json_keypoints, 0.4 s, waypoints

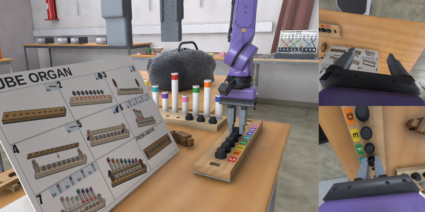R 333 -133 52, 0 0 -100, 100 8 0, 19. L 300 330 327, 0 0 -100, 0 100 0, 94. Base. Camera 102 604 330, 54 -80 -27, -83 -56 -2
{"right": {"points": [332.9, -132.4, 172.4, 313.1, -134.4, 52.5, 352.0, -131.3, 52.4]}, "left": {"points": [300.7, 330.0, 447.0, 300.5, 386.7, 326.8, 300.4, 272.7, 327.1]}, "base": [0.0, 0.0, 0.000]}

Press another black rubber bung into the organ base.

{"right": {"points": [332.9, -133.5, 165.9, 323.5, -133.9, 45.9, 343.5, -132.4, 46.0]}, "left": {"points": [301.3, 329.6, 446.7, 301.3, 386.7, 326.8, 301.3, 272.7, 326.7]}, "base": [-0.1, 0.0, 0.000]}
